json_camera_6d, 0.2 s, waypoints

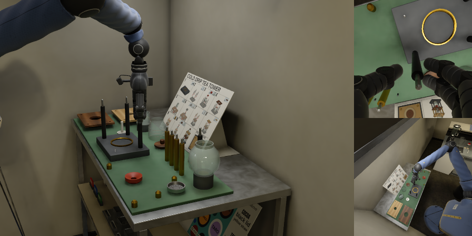R -143 -7 1554, -1 95 31, -10 -31 95, 32, tips 0 -28 176, 15 27 178, -15 27 178. Base. Camera 643, 1 -95 -31
{"arm": {"position": [-0.143, -0.007, 1.554], "rotation": [-0.995, 0.019, -0.101, -0.102, -0.309, 0.945], "gripper": 0.032, "thumb": [0.000, -0.028, 0.176], "index": [0.015, 0.027, 0.178], "middle": [-0.015, 0.027, 0.178]}, "base": [0.000, 0.000, 0.000]}

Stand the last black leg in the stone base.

{"arm": {"position": [-0.143, -0.009, 1.554], "rotation": [-0.995, 0.019, -0.101, -0.102, -0.309, 0.945], "gripper": 0.032, "thumb": [0.000, -0.029, 0.176], "index": [0.015, 0.026, 0.178], "middle": [-0.015, 0.027, 0.178]}, "base": [0.000, 0.000, 0.000]}
